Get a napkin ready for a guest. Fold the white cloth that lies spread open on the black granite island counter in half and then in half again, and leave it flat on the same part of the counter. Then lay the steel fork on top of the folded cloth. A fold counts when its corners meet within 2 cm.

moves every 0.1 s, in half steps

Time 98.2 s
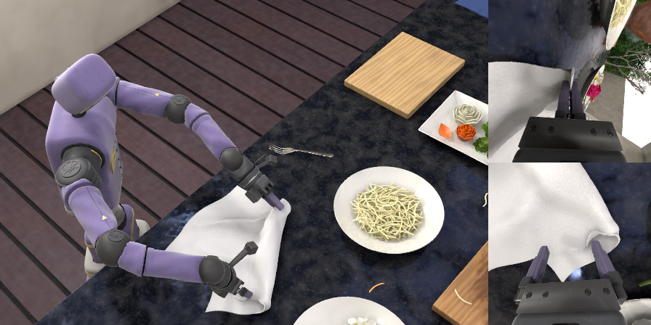C549 R474856453527592530574501433068e407798449 L503848508567557452546418466002e433811572

R522528489
R520522489
R512516493
R504510499
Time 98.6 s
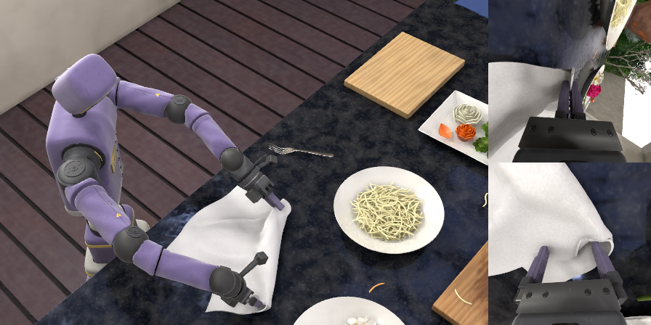C549 R479862450527592530574501432068e415802454 L503848508567557452546418466002e433810572

R498504501
hold
hold
hold
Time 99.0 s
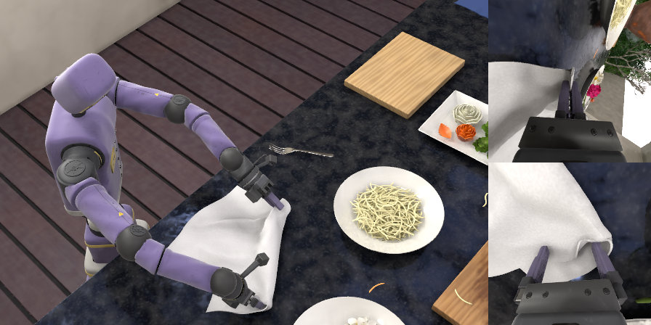C549 R480862450527591530574500432068e416803455 L503848508567557452546418466002e432811571

R489472493500500500490
R477446488500500500490
R451444510503498503478
R427456540506496508475e440466462 Le499502493
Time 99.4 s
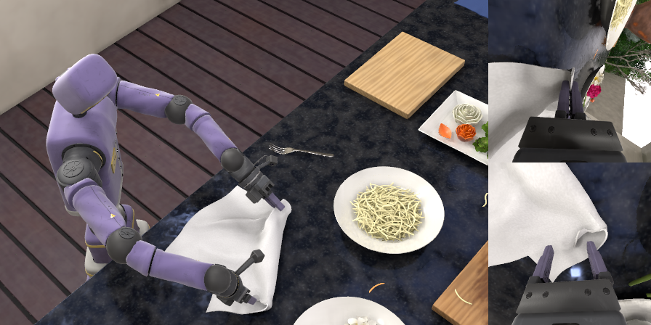C549 R475854449526591531574502433047e409798450 L503848508567557452546418466002e433811571

R418468560509494511500e440480469
R418480570511494514489
R416488572511492517500
R415494570513492515493
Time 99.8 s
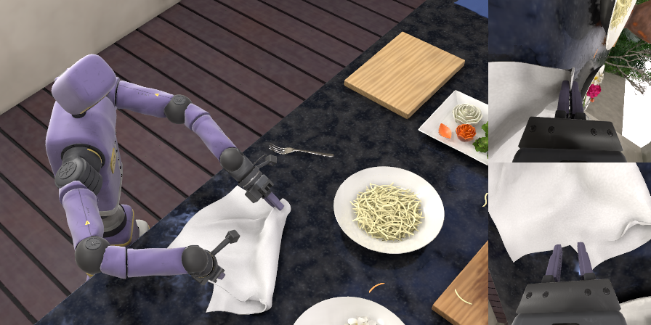C549 R458850463516591538576513437024e394796443 L503848508567557452546418466002e433811572

R414500566513492515500
R410506561511492514494
R412514557511494514500
R418522552510494512497
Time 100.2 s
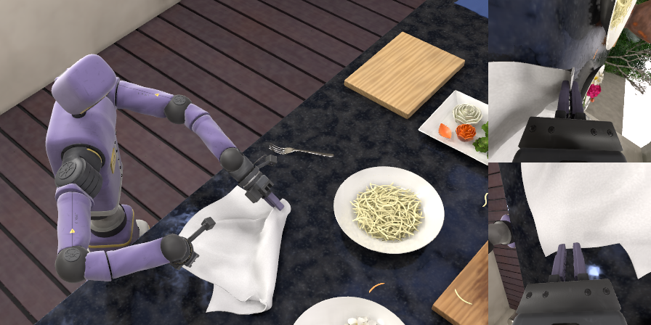C549 R440851476506589546577525442011e383801441 L503848508567557452546418466002e433811572

R434530542508496509500
R449534532505498506500
R465536521
R480532511
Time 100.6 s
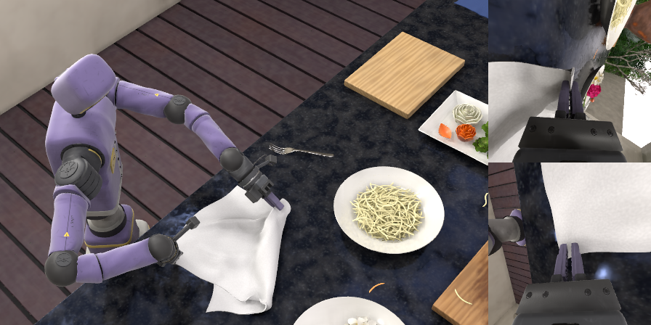C549 R429859483501587550577531444006e377804441 L503848508567557452546418466002e433811572

R480518511
R473502514
R467500520
R464500522e487496500
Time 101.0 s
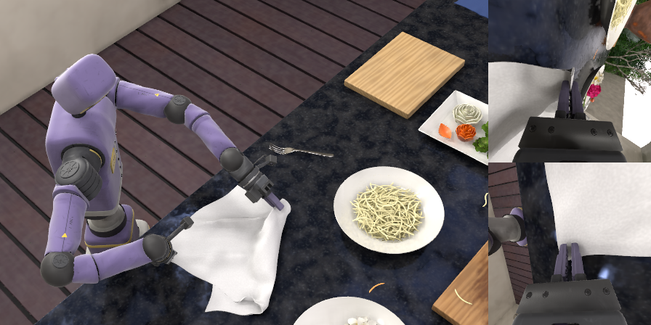C549 R424861486501587550577531444006e374804441 L503848508567557452546418466002e433811571

R464500522
R465500521
R470500517
R476496515498500501504
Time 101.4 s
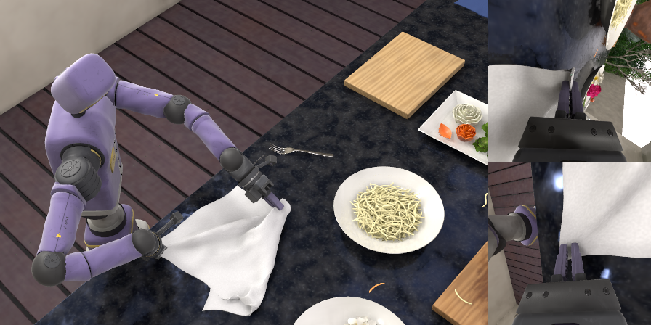C549 R417861490501587550577531444006e369804441 L503848508567557452546418466002e432811571

R488472507
R505448496500500500513
R536448478498498494500
R565458462495498491510
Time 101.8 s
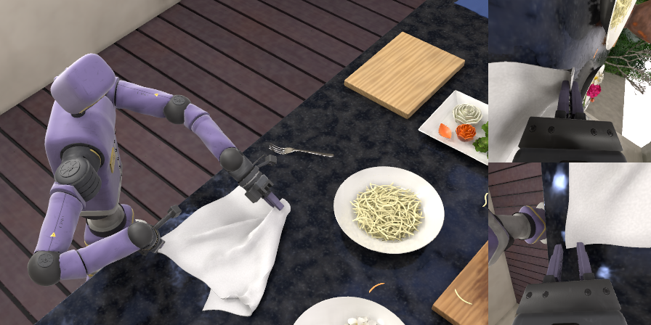C549 R420853488502588548578529444022e368804441 L502848508567557452546418466002e432811571

R580468452491498489500
R583478447490500488511
R585486446491500486500
R586492447490500485512
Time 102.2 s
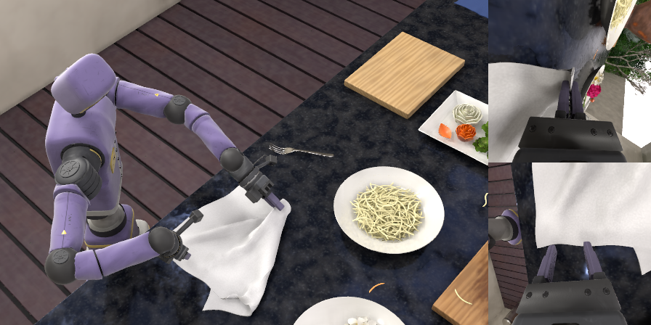C549 R438848476509590543580519443043e379801441 L503848508567557452546418466002e432811571

R584496448490500485500
R582498448490498485508
R574502452490498485500
R565504459490500488505
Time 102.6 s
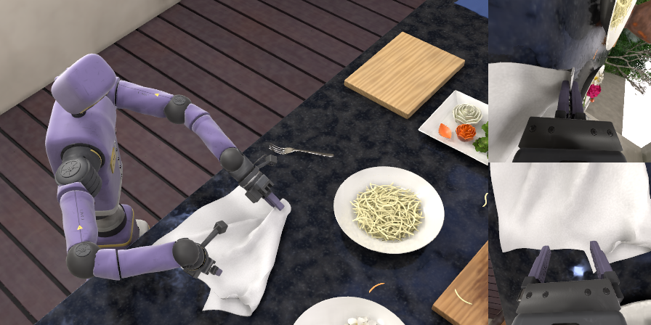C549 R456849465517591537582507444063e392798443 L503848508567557452546418466002e432811571

R551502468491500489500
R538502477495500491500
R520500486
R506498498497502497500
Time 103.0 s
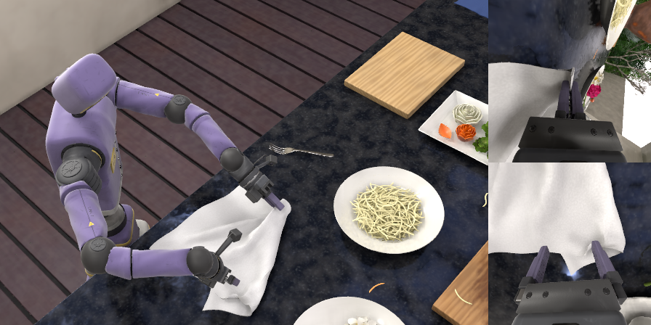C549 R465850459522591534583501444068e398798445 L503848508567557452546418466002e432810572

hold
R497496503499500498500
R498500501499500498481
R507518499499506498500
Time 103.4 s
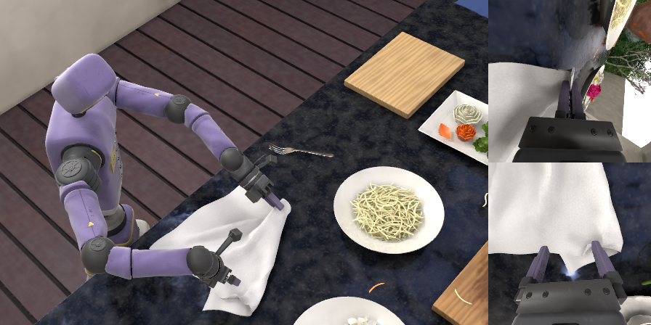C549 R466850459523591533582500443067e398798445 L503848508567557452546418466002e432810572

R515534496497512497475
R512542498497510497500e522502508
R501542502499506498500e520506509
R498532501
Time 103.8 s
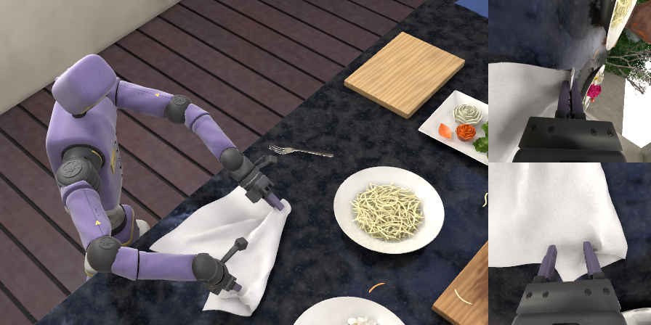C549 R468859458526592530578498438042e401799446 L503848508567557452546418466002e433811572

R496524501500500500506
R497512500
R502502499499500498513
R503502500
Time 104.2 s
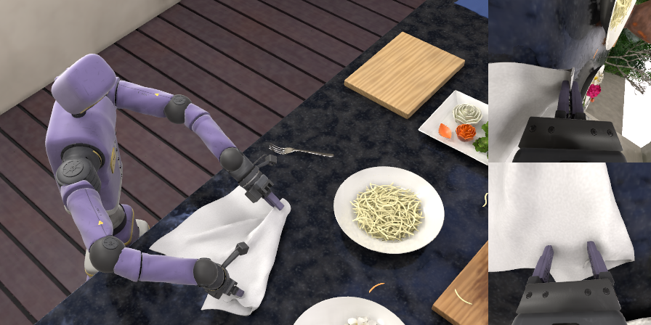C549 R469862457527591531578498438055e402800446 L503848508567557452546418466002e433811572

R502502499500500500506
R503502497
R503502497497500500507
R503502497
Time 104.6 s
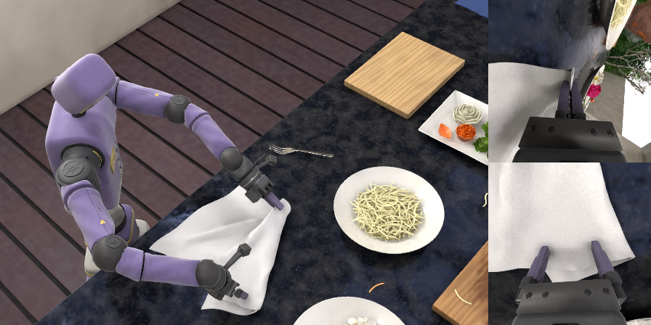C549 R470862456526591531578499438068e404801447 L503848508567557452546418466002e432811571

R502502499
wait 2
R498502501
hold
R498502501499500498500
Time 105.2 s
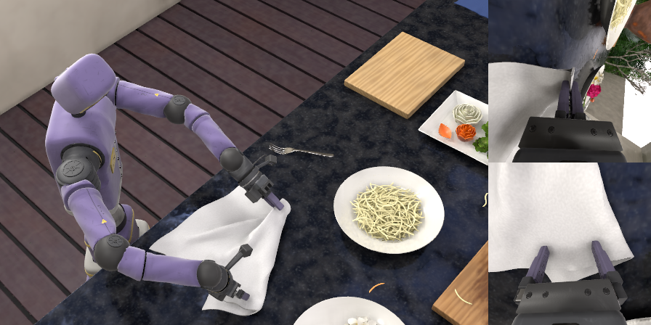C549 R471862456526592531578499438068e405801448 L503848508567557452546418466002e432811571

R502504499
R504508499499500498490
R501508502499500498490
R495508504499500498490
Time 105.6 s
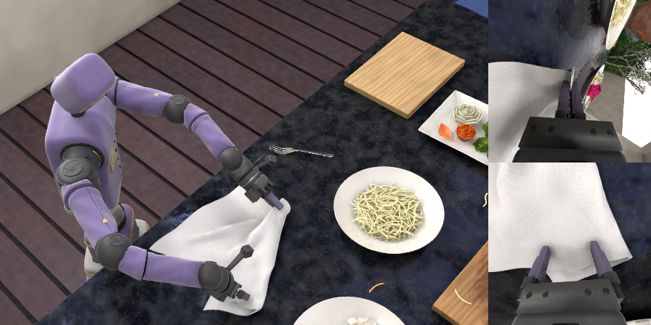C549 R471862455526591532578499438059e406801448 L502848508567557452546418466002e432811571

R492508506499500498493
R491508508499500498490
R491508508497500500492
R491508508497500500490
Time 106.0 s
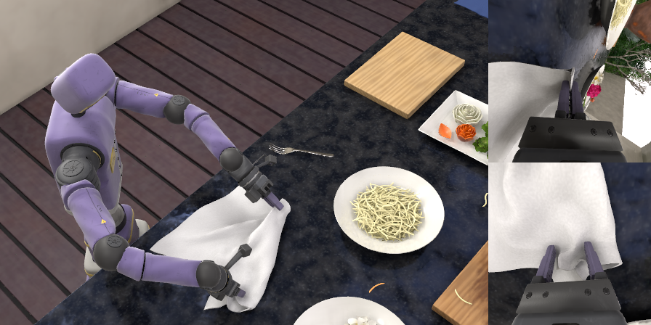C549 R470862456526591532578499437045e404801448 L502848508567557452546418466002e432811571

R491508508
R492508506
R492508506
hold
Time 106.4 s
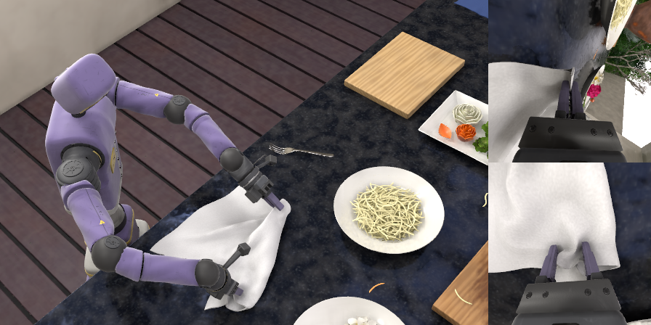C549 R470862457527591531578499437038e403801447 L503848508567557452546418466002e432811571

R494508505499500498503
hold
R495508504498500501500
hold
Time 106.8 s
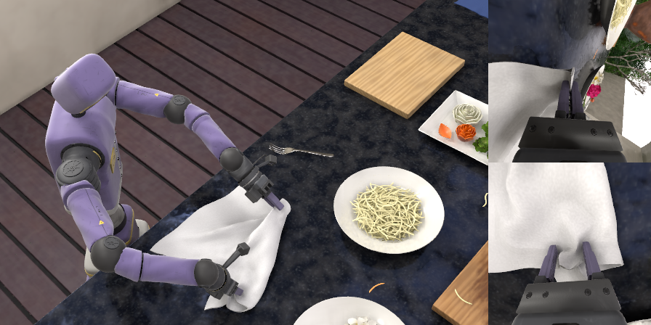C549 R470862457527591531578499437040e403801447 L503848508567557452546418466002e432811571

hold
R498508501499500498506
R502508499499500498513
R503508497
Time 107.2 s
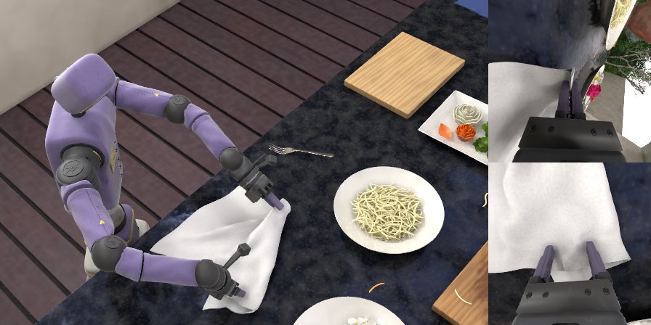C549 R470862457527591532578499437053e404801447 L503848508567557452546418466002e432811571

R503508497498498501507
R505508496
R505508496497500500509
R503508497
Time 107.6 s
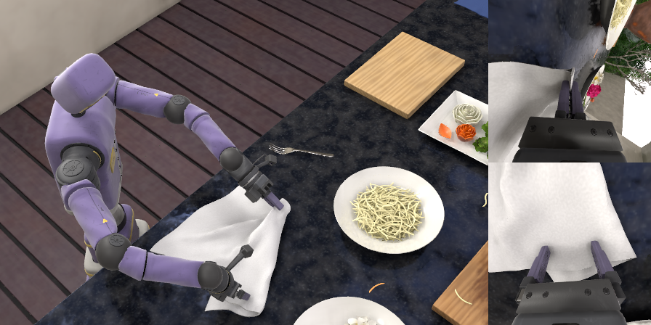C549 R472862455526591532578500438068e406801448 L502848508567557452546418466002e432811571

R502506499
R502504499
R500502500
R497500503
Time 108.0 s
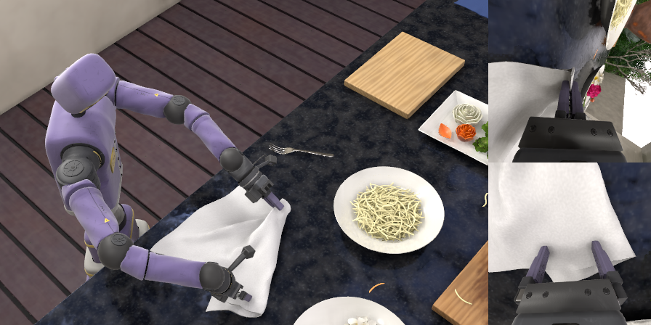C549 R472862455526591532578500438068e407801449 L503848508567557452546418466002e432811571

hold
hold
hold
R496500501499500498500
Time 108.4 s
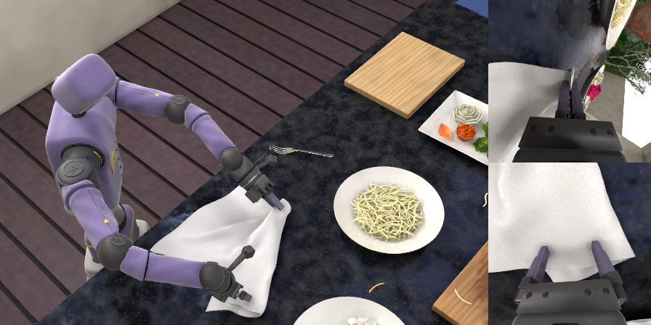C549 R472862455526591531578499438068e406801448 L503848508567557452546418466002e433811571

R496500501499500498490
R497500503499500498490
R497500503499500498490
R495500504499500498490
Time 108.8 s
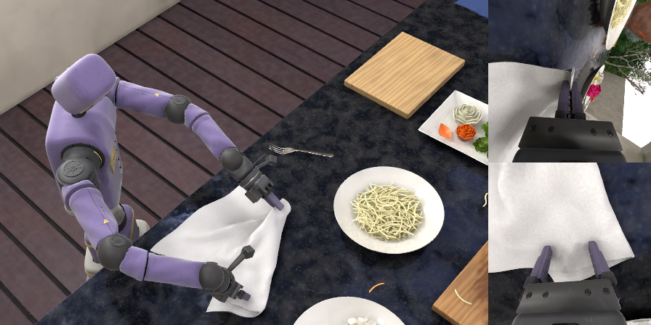C549 R472862455527591531578499437059e406801448 L503848508567557452546418466002e433811571

R495500504497500500490
R497500503497500500490
R497500503500500500494
hold
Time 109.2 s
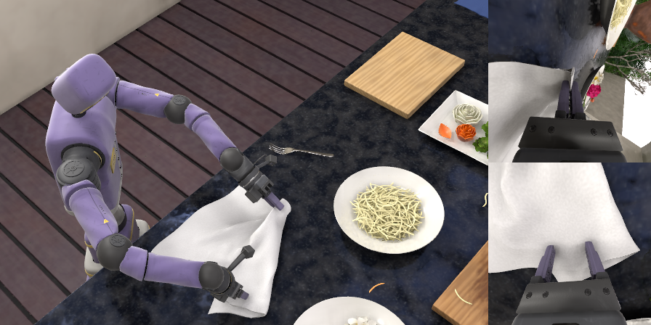C549 R472862455526591531578499437043e406801448 L503848508567557452546418466002e433811571

hold
R497500503499500498497
hold
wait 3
R495500504500500500500
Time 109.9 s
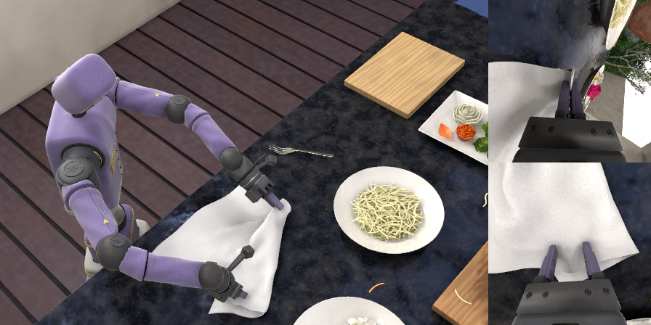C549 R472862455527591531578498437040e406801448 L503848508567557452546418466002e433811571

R495500504501500502490
R497500503500500503490
R497500503498500501490
R495500504500500500490
hold
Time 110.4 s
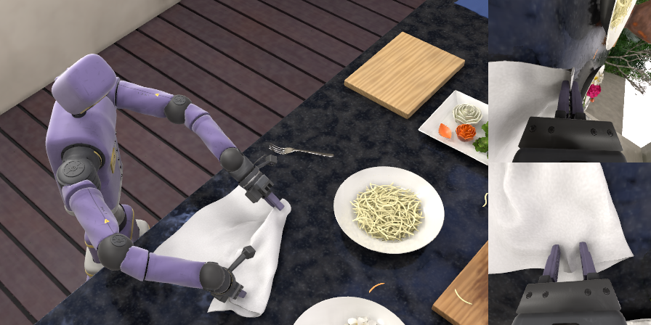C549 R472862455526591532578500437031e406801449 L503848508567557452546418466002e433811571

hold
hold
hold
R495500504500498500496
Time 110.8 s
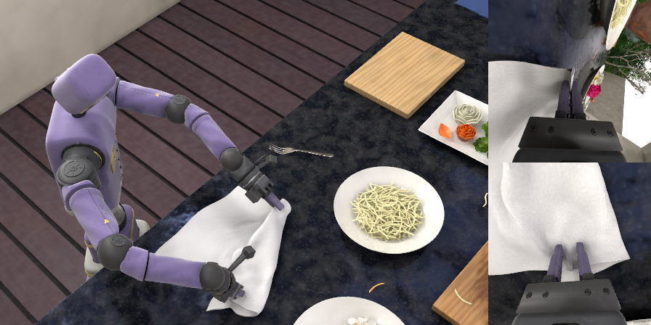C549 R472862455526591532578499437022e406801449 L503848508567557452546418466002e433811572

hold
R494500502498500501500
hold
hold
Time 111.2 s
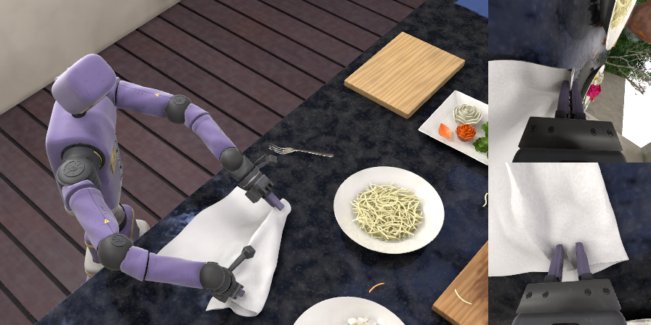C549 R472862455526591531578499438020e406801449 L503848508567557452546418466002e433811572

R494482502500500500504
R493466504500500500532
R486460509495500504500
R478462511492500506540
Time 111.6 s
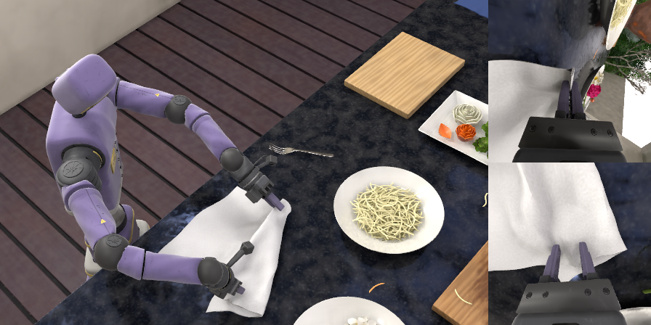C549 R471856455525592530578499438037e404799447 L503848508567557452546418466002e433811572

R473474512491500508531
R473484512489500509500
R482492510492500506500
R491496505
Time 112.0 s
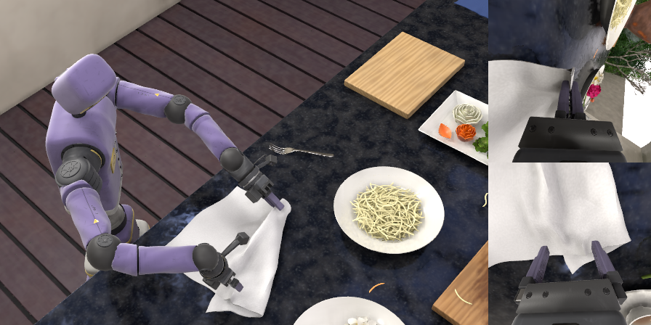C549 R467853457520595524578499437068e401797446 L503848508567557452546418466002e433811572

hold
hold
R495510494498500501500
R494524487494500502500
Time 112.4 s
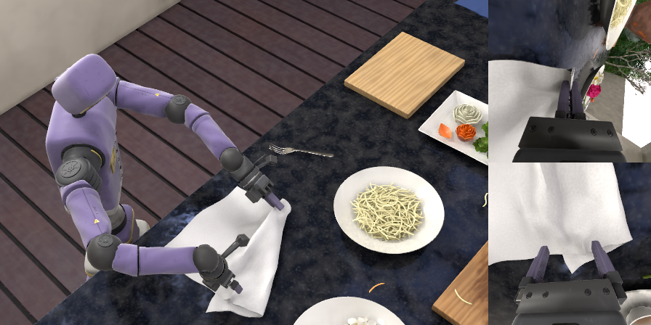C549 R467855455519596523578499437068e402797446 L503848508567557452546418466002e433811572

R497528487
R498528491
R499526496
R500520497498500501490
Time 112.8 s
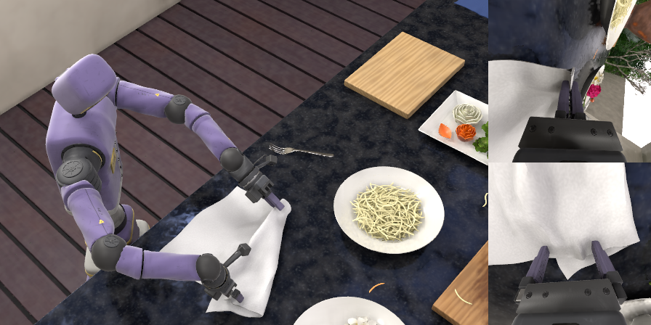C549 R467861453518596521578499438068e403799447 L503848508567557452546418466002e433811572

R503508497
R504500499499500498480
R505498496
R505496496500500500490
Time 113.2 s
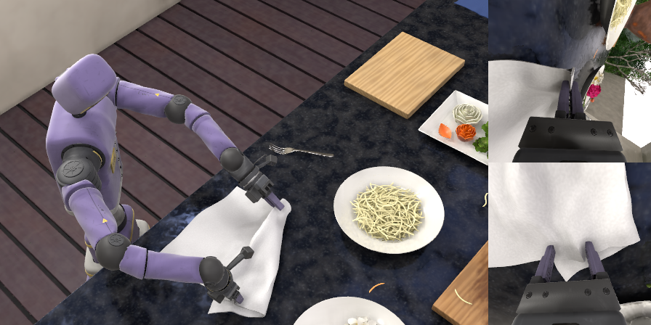C549 R469862452518596521578499438042e405800448 L503848508567557452546418466002e433811572

R505496496
R505498496500500500490
R505498496
R505498496
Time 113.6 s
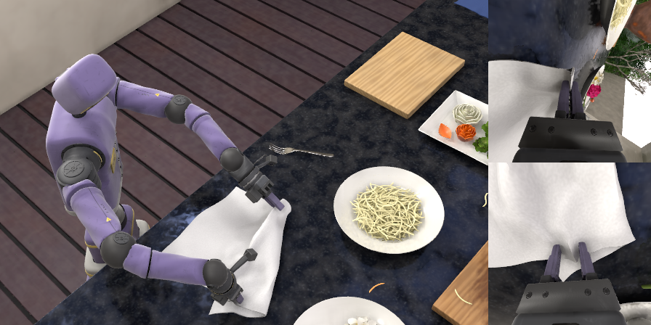C549 R471862450518596521578499438028e408800449 L503848508567557452546418466002e433811572

hold
R497496503
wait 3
R496498501499500498488
R496498498499500498479
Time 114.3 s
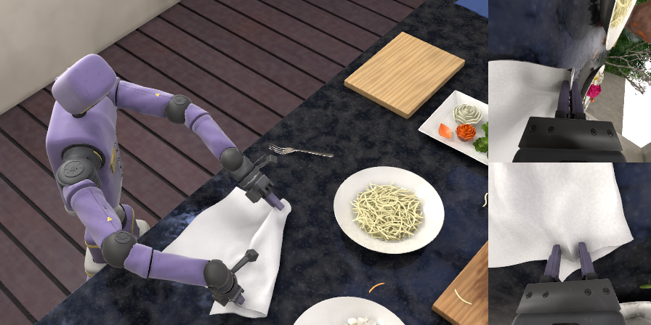C549 R471862450519596521578498438028e408800450 L503848508567557452546418466002e433811572

R496498495500500500500
R496498495
hold
hold
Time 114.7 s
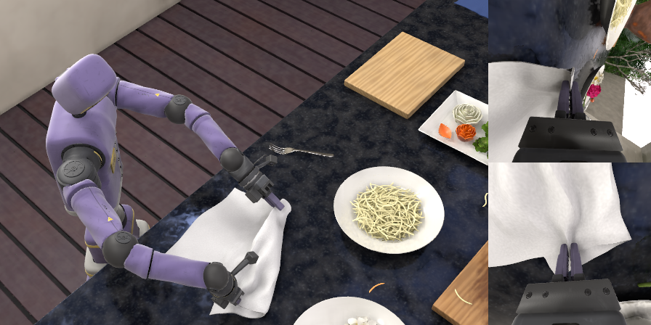C549 R471862448518596521578499438004e409801450 L503848508567557452546418466002e433811572

R495496504500500500495
hold
hold
hold
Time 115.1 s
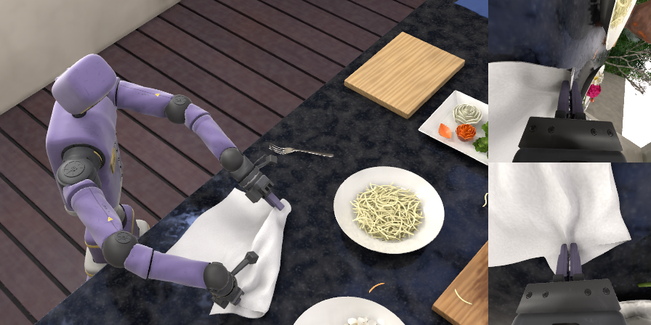C549 R471862448518596521578499438003e409801450 L503848508567557452546418466002e433811572

R490478503496500495500 L493484504499500498500
R486456501494500492500 L491470502497500497500
R482438500493498488500 L489458499496500495500e506478501
R480428498491498486500 L489448499496500495500
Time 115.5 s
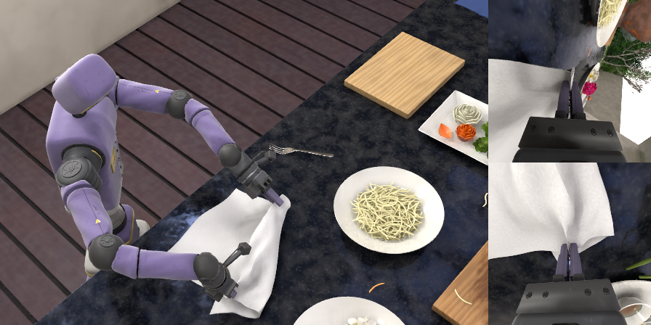C549 R469852448525595516578490439003e402798446 L502841507568555451544416468002e433808573

R480422498490498485500 L492442499496500495500
R482420500489498483500 L493440498496500495500
R482418500489498483500 L492438496495500494500
R482416497490498485500 L493436498495500494500
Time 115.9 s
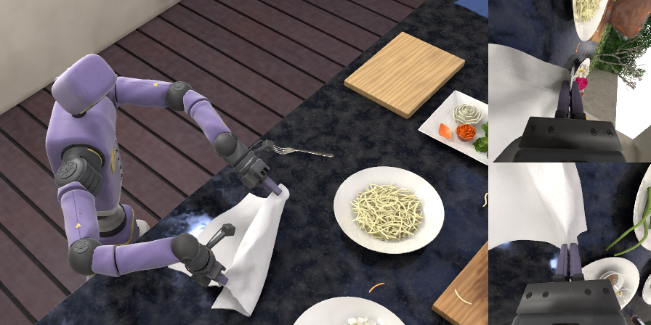C549 R465834447537592509577475441003e392796443 L501828506570551450541414471002e434802576

R482416497490498485500 L493434498495500494500
R483416498487498485500 L493432495496500495500e498468491
R485418497487498485500 L495430497498500494500e499462486
R485416497490498485500 L495428497496500493500
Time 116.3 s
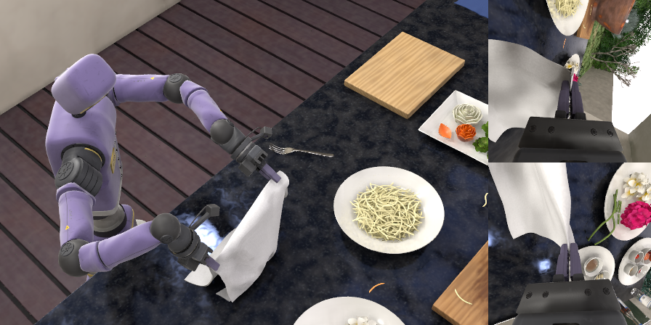C549 R462815446548588502574460445003e387795442 L501812505572547449538412472002e434794576

R486418499490498485500 L493430495495500494500
R487424497490498485500 L496434495495500494500
R489430499490498485500 L496438495
R492440499491498489500 L495446497496500495500
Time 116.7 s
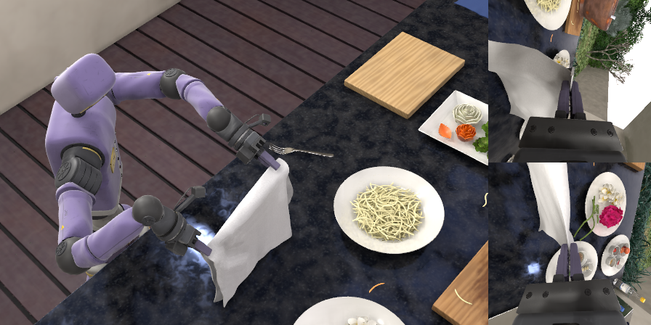C549 R460799445558581496569448449003e386793442 L501798503573543447535410475002e433788573

R492452499492498491500 L494456499
R493464501495500491500 L496466501497500497500
R496480501 L497482503
hold
